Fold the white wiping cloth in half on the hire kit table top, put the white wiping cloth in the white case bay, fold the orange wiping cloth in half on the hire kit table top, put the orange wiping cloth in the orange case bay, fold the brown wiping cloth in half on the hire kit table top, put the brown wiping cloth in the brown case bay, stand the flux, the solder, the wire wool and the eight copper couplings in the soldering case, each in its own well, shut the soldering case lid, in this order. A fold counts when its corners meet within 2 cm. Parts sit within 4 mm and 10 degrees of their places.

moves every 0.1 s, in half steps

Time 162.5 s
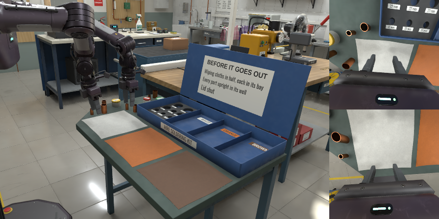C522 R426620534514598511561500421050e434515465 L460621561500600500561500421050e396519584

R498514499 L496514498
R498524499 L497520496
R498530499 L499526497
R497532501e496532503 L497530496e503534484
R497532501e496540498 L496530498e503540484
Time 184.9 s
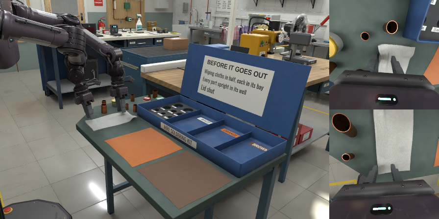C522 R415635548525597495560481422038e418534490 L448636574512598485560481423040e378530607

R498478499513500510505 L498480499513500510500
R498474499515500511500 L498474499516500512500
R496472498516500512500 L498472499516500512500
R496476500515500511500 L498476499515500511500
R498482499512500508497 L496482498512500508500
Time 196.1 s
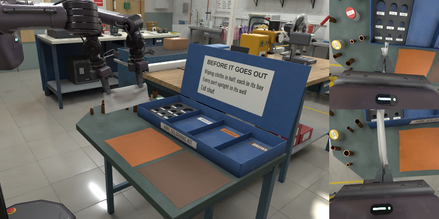C522 R443597531521596516561500421004e443512450 L476596556509599506561500421004e404512580

B530486499
B534484499
R496498498501500498500 L496498498 B538483499
B540482499
B543480498
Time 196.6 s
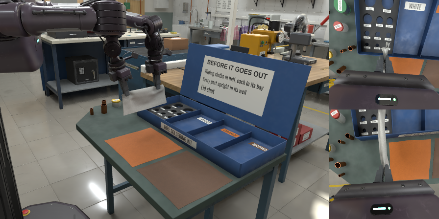C522 R465597527522596516561500420004e464512446 L498597552509599506560500420004e426512577

B545479498
B546479499
B545479499
B545479498
B544480498
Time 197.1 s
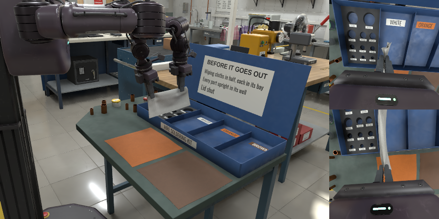C522 R492597523522596516560500420004e491512442 L526597548509599506560500420004e454512573

B542481499
B539482499
B536483499
B532485499
B528487499
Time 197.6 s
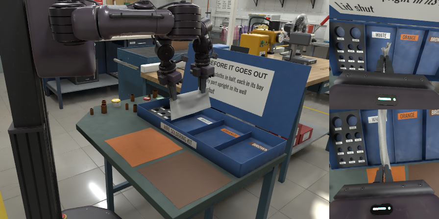C522 R516597519522596516560500420004e514512438 L550597544508599506560500420004e477511569

B523489499
B518492500
B512495500
B507497500
hold
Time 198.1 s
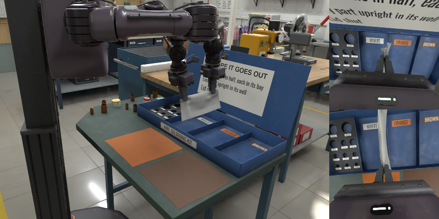C522 R525597517522596516560500420004e523512437 L559597542508599506559500420004e487511568

hold
hold
hold
hold
hold
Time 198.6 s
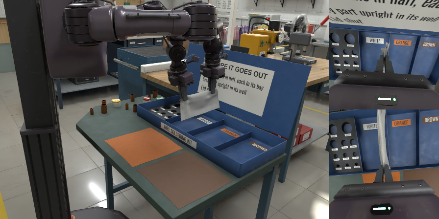C522 R525597517522596516560500420004e523512437 L559597542509599506559500420004e487512568

hold
hold
hold
R500504504 L497504505
R502512510499500502500 L498512513499500502500
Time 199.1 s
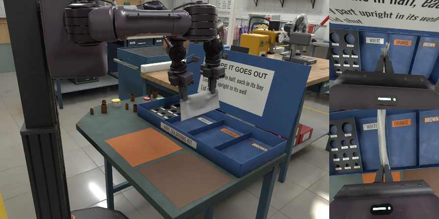C522 R525597518522596516560500420004e523512437 L559597543509599506559500420004e487512568

R503518517497498505500 L500520520498498504500
R503522521496498505500 L501524521496498503500
R502524519496498503500 L500528518496498503500
R500524513 L497526516
R497524507499500502500 L494524508
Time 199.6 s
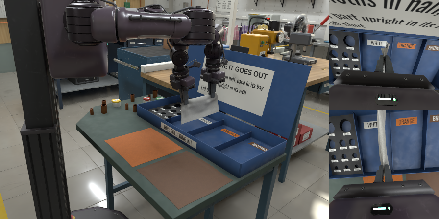C522 R527604523518597514561500421004e523516443 L560604548506600504561500420004e487516567

R496526503 L494526504
R497526501 L495526502
R498526499499500497500 L495524502498500499500
R496526500 L496524500
R496524500499500497500 L496524500499500497500
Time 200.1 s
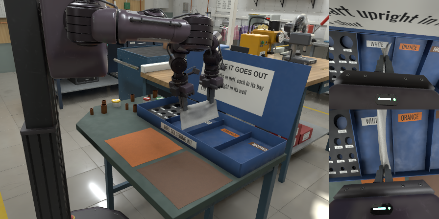C522 R526611523519597513561499421004e522520445 L559611549506600503561499421004e487520567

R496522500 L494524499499500497500
R495522502496500498500 L496524500496500498500
R496520505e495504524 L495520502496500498500
R495520506497500496500e495508520 L490520506497500496500
R491518509497500496500e493512523 L489518510497500496500
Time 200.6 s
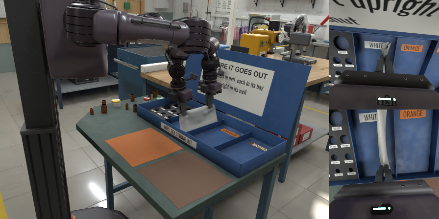C522 R525618524521597510561496421004e521523450 L559618549508600501560496420004e485524570

R488518512497500496500 L488516512497500496500
R488518512495500496500 L488516512495500496500
R488518512495500497500 L486516511495500497500
R490518513495500497500 L488516512495500497500
R490518511495500496500 L488516512495500496500
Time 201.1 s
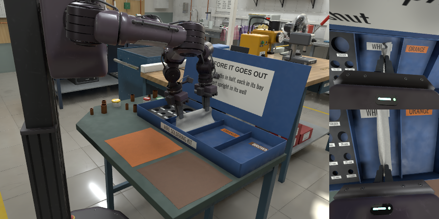C522 R523623528523597506561490421004e518526458 L556623553511599496560491421004e482527577

R489518510497500496500 L489518510495500496500
R488518507497500496500 L487520509497500496500e493508510
R489518508495500496500 L489518510497500496500
R489518508495500496500 L489516510495500496500
R489518508497500496500 L486518511495500497500
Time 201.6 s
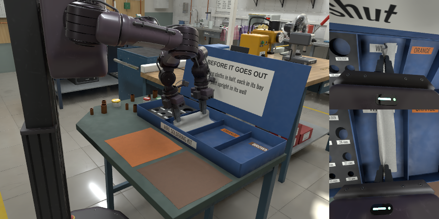C522 R520629531527596502560485421004e515529465 L553629557515599493560485421004e478529583

R489518510497500496500 L488518512496500498500
R489518510496500498500 L489518510497500496500
R489518510496500498500 L489516508497500496500
R489518510497500496500 L489516510496500498500
R487516509497500496500 L489516508496500498500
